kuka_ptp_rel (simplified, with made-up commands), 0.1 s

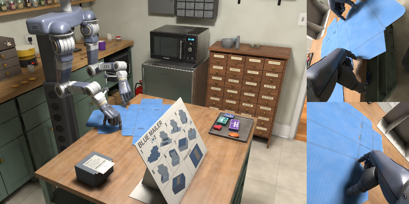R joints 38 -12 -5 113 10 -72 -21, 352 -326 899, -10 2 -99, 97 -21 -10, 60, tips 15 -5 125, 15 96 126, 6 43 74, -10 40 66, -22 40 60. L joints -8 2 -25 102 16 -76 -45, 351 -21 899, 11 15 -98, -26 96 11, 62, tips 15 5 125, 15 -99 125, 6 -44 74, -10 -40 66, -22 -39 59. Torso joints 709. Base. Camera 764 -1564 1685, -13 89 -45, 99 13 -2

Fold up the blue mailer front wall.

R: PTP_REL {A1 -1.44, A2 2.42, A3 -1.61, A4 -1.72, A5 -0.51, A6 -0.58, A7 1.17}
R: GRIP(60.4)
R: SET_index({index_x 0.0, index_y 1.2, index_z -0.6})
L: PTP_REL {A1 0.43, A2 -1.48, A3 0.45, A4 1.19, A5 -0.49, A6 0.19, A7 -0.39}
L: GRIP(60.3)
